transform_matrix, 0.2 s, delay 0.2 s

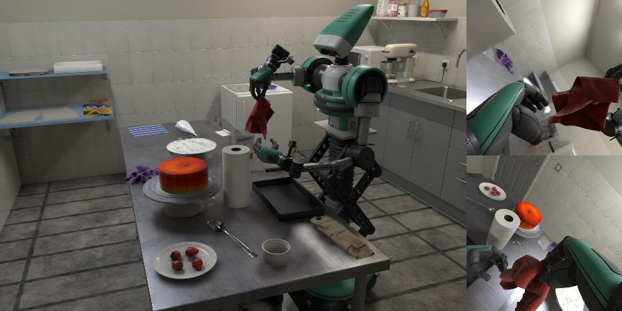R 451 45 1222, 7 1 -100, 98 17 7, 0, tips 15 38 125, 21 50 125, 4 48 126, -13 47 122, -28 49 109. L 448 115 1047, -30 -93 23, -95 31 0, 36, tips 15 -21 124, 21 -72 125, 4 -72 125, -13 -73 122, -28 -75 109. Base. Camera 1141 1676 1594, -31 -89 -34, -94 33 -1
right matrix: -0.170 0.983 0.067 0.451 0.985 0.170 0.010 0.045 -0.002 0.068 -0.998 1.222; gripper: 0.000; thumb: 0.015 0.038 0.125; index: 0.021 0.050 0.125; middle: 0.004 0.048 0.126; ring: -0.013 0.047 0.122; little: -0.028 0.049 0.109
left matrix: 0.073 -0.951 -0.302 0.448 0.218 0.310 -0.925 0.115 0.973 0.002 0.230 1.047; gripper: 0.036; thumb: 0.015 -0.021 0.124; index: 0.021 -0.072 0.125; middle: 0.004 -0.072 0.125; ring: -0.013 -0.073 0.122; little: -0.028 -0.075 0.109
base: 0.000 0.000 0.000

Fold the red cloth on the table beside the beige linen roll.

right thumb: 0.017 0.061 0.117; index: 0.020 0.041 0.121; middle: 0.005 0.042 0.122
left matrix: 0.074 -0.950 -0.302 0.440 0.217 0.311 -0.925 0.096 0.973 0.003 0.229 1.051; ring: -0.013 -0.074 0.122
